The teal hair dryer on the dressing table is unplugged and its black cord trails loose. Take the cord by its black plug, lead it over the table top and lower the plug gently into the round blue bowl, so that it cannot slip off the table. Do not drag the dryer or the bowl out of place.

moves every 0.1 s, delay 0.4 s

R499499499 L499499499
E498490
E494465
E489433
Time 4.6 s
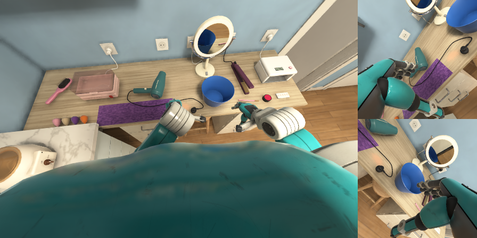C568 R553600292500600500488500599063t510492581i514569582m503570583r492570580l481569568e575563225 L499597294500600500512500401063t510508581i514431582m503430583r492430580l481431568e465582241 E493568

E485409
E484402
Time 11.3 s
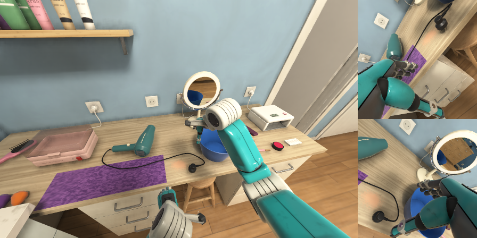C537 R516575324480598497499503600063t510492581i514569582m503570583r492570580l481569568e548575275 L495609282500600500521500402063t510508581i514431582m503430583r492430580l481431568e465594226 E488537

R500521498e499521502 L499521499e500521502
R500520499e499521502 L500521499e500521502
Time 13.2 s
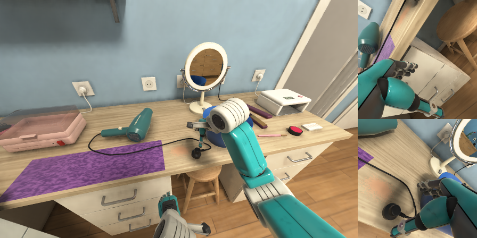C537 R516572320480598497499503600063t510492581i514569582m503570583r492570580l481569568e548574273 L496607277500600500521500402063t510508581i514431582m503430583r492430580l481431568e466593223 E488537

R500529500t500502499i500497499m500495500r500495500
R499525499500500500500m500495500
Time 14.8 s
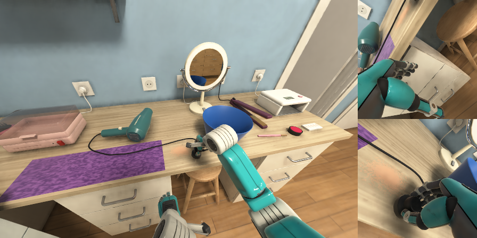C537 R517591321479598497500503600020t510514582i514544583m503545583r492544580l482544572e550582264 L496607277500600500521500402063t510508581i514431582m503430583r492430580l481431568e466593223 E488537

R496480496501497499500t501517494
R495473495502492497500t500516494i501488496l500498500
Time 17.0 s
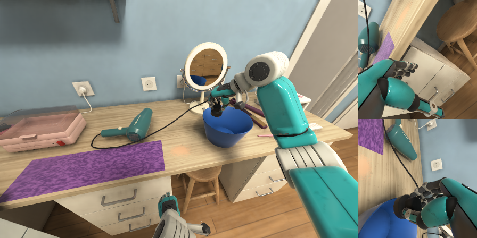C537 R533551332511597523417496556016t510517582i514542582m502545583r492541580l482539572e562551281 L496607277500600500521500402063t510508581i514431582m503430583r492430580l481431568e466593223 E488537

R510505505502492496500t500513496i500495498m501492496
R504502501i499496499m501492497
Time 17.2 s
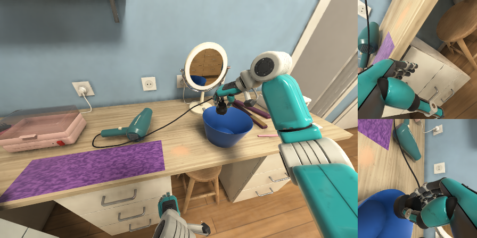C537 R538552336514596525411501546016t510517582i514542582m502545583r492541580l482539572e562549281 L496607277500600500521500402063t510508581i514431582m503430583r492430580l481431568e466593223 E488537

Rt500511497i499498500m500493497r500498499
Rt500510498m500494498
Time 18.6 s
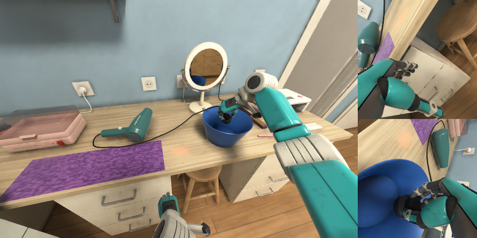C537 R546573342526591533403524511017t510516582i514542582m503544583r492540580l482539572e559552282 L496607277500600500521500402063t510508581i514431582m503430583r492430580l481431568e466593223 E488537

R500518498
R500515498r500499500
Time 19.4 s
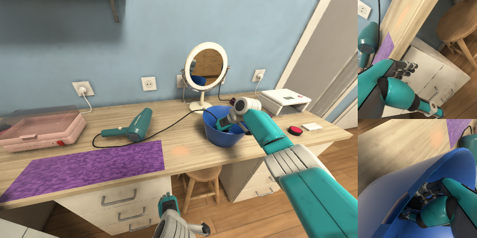C537 R547591343530589536405532501016t511517582i514542583m501544583r492539580l482538572e558557280 L496607277500600500521500402063t510508581i514431582m503430583r492430580l481431568e466593223 E488537

hold
Rt498509498i500496499m501495499
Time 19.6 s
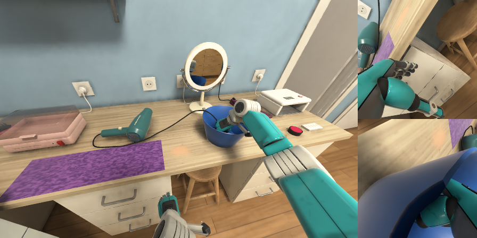C537 R547591342530589536405531501016t511517582i514542583m501544583r492539580l482538572e558558280 L496607277500600500521500402063t510508581i514431582m503430583r492430580l481431568e466593223 E488537

R499498498t501500500i500501500m500499500r500499500l500501500
Rt500498500i500503500m500502500r500502500l500502500
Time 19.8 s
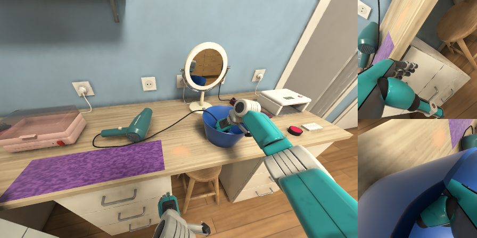C537 R547591342530589536405531501016t511517582i514542583m501544583r492539580l482538572e558558280 L496607277500600500521500402063t510508581i514431582m503430583r492430580l481431568e466593223 E488537

Rt500497500i500505500m500505500r500505500l500503500
Rt499496500i500505500m500505500l500505500
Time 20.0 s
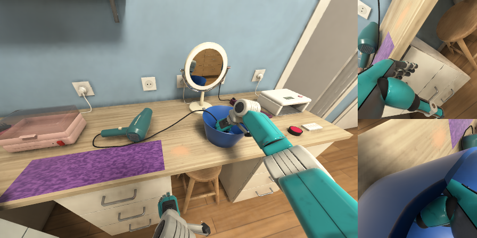C537 R547591342530589536405531501016t510517582i514542583m501544583r492539580l482538572e558558280 L496607277500600500521500402063t510508581i514431582m503430583r492430580l481431568e466593223 E488537

Rr500504500
R499499498500499500500t500498500l500503500
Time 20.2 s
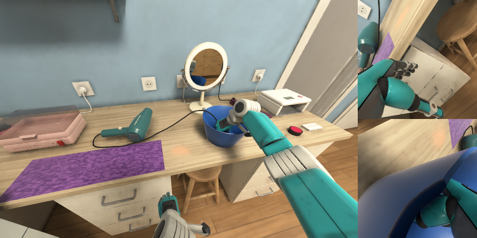C537 R547591343530589536405531501018t511515582i514543583m501544583r492539580l482538572e558557280 L496607277500600500521500402063t510508581i514431582m503430583r492430580l481431568e466593223 E488537

Rr500501500
R500498498t500494500i500508500m500506500r500510500l499513500
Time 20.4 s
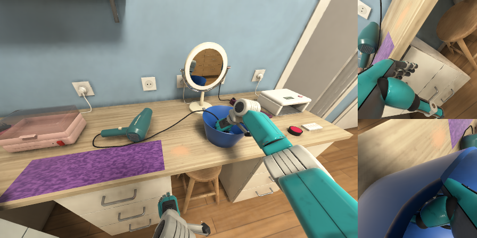C537 R547591343530589535405531501023t511514582i514546583m501548583r492542580l482540572e558557280 L496607277500600500521500402063t510508581i514431582m503430583r492430580l481431568e466593223 E488537

R501497499m501506500l499513500
R501495499t499493500i500509500m501508500r500512500l499513499
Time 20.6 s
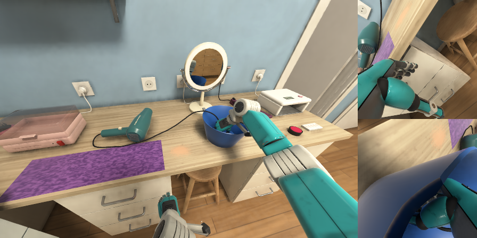C537 R547591343530589535405532501027t511512582i514548583m501550583r492544580l482543572e558557281 L496607277500600500521500402063t510508581i514431582m503430583r492430580l481431568e466593223 E488537

R500492499l501506499
R500487498t500495500i500504500m501505500r500506500l501505499
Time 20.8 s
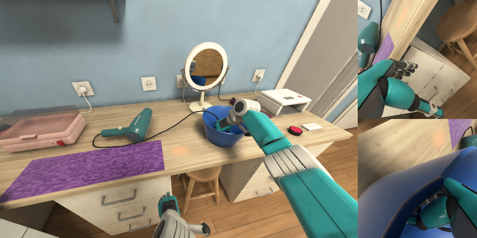C537 R547591343530589536405531500027t511511582i514548583m501550583r492545580l482544572e558557281 L496607277500600500521500402063t510508581i514431582m503430583r492430580l481431568e466593223 E488537

R500481498t500497500
R500475498t500496500i500503500m500503500r500504500l500503499
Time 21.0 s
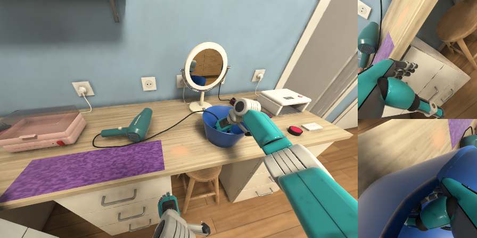C537 R547591343530589535405531500038t511507582i514555583m502555583r492553580l481555573e557557281 L496607277500600500521500402063t510508581i514431582m503430583r492430580l481431568e466593223 E488537

R500470497
R500465495i500502500l500502499
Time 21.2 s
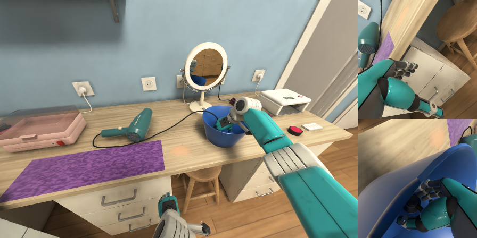C537 R548589343530589536405531501043t510504582i514558583m502558583r492558580l481559572e558556281 L496607277500600500521500402063t510508581i514431582m503430583r492430580l481431568e466593223 E488537

R499461492
R498458487t500498500i500503500m500503500r500502500l500502499
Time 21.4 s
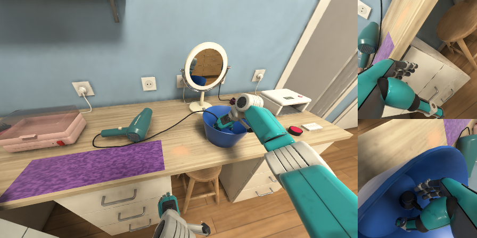C537 R548585343530589536405531500047t510502582i514559583m503560583r492560580l482561571e558554282 L496607277500600500521500402063t510508581i514431582m503430583r492430580l481431568e466593223 E488537

R496455481
R494455474t500495500i500505500m500505500r500505500l499505498
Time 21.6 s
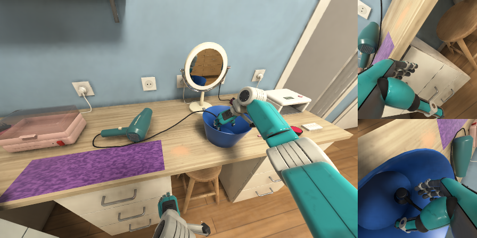C537 R548578343530589536405531500051t510500582i514561583m503561583r492562580l482562571e559551282 L496607277500600500521500402063t510508581i514431582m503430583r492430580l481431568e466593223 E488537

R493458467e515488494
R494467466t500496499i500503499m500504499r500504500l499504498e519487491
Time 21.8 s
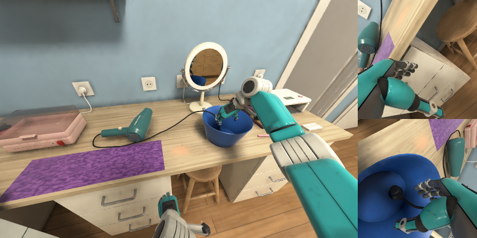C537 R548570341530589536405531501052t510500582i514561583m502561583r492562580l482562571e560548282 L496607277500600500521500402063t510508581i514431582m503430583r492430580l481431568e466593223 E488537

R495479470e516490491
R496489480e510494494
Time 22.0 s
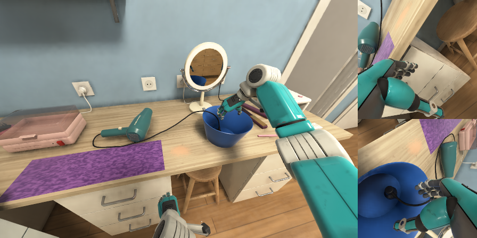C537 R547560337530589536405531501056t510498582i514564583m502564583r492564580l482563571e562546282 L496607277500600500521500402063t510508581i514431582m503430583r492430580l481431568e466593223 E488537

R498496491
R499499497
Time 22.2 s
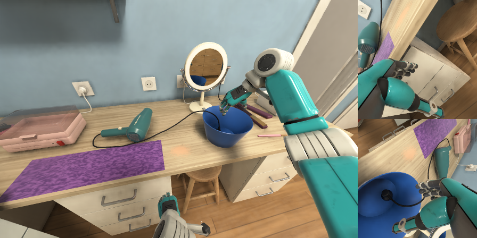C537 R546551330530588536405532501062t510495582i514567583m502566583r492567580l482566569e566543280 L496607277500600500521500402063t510508581i514431582m503430583r492430580l481431568e466593223 E488537

L499499499
hold
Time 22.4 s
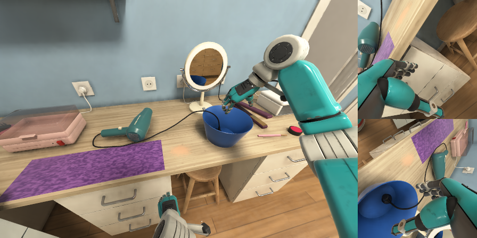C537 R545548325530588536405532501063t510494582i514566583m502568583r492568581l481566569e569542278 L495607277500600500521500402063t510508581i514431582m503430583r492430580l481431568e466593223 E488537

hold
hold
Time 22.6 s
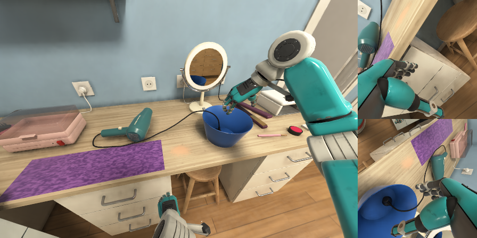C537 R545547324530589536405532501063t510494581i514565583m502568582r492568581l481566569e569542278 L495607277500600500521500402063t510508581i514431582m503430583r492430580l481431568e466593223 E488537

hold
hold
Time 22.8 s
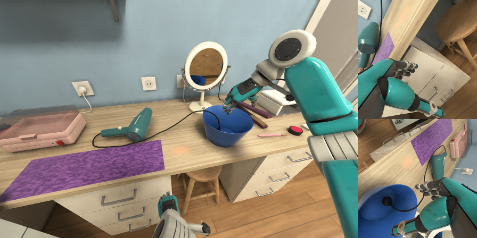C537 R545547324530589536405531501063t510493581i514565583m502568582r492568581l481566569e569542278 L495607277500600500521500402063t510508581i514431582m503430583r492430580l481431568e466593223 E488537

hold
hold
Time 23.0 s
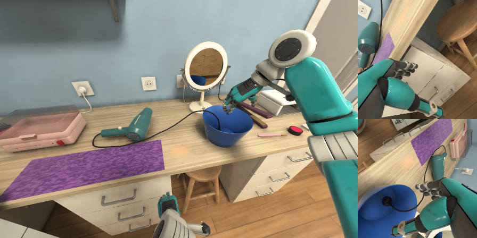C537 R545547324530589536405531501063t510493581i514565583m502568582r492568581l481566569e569542278 L495607277500600500521500402063t510508581i514431582m503430583r492430580l481431568e466593223 E488537

hold
hold
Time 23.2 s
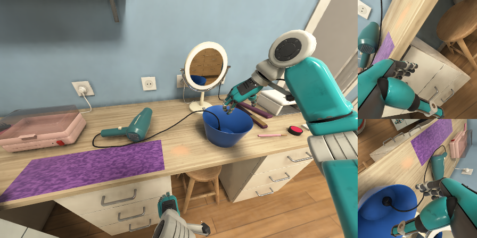C537 R545547324530589536405531501063t510493581i514565583m502568582r492568581l481566569e569542278 L495607277500600500521500402063t510508581i514431582m503430583r492430580l481431568e466593223 E488537

hold
hold
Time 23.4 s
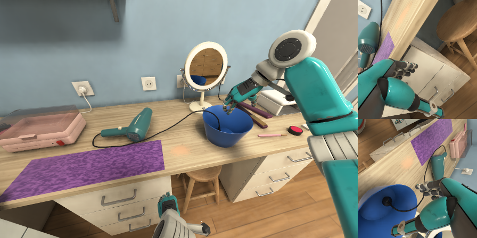C537 R545547324530589536405531501063t510493581i514565583m502568582r492568581l481566569e569542278 L495607277500600500521500402063t510508581i514431582m503430583r492430580l481431568e466593223 E488537

done
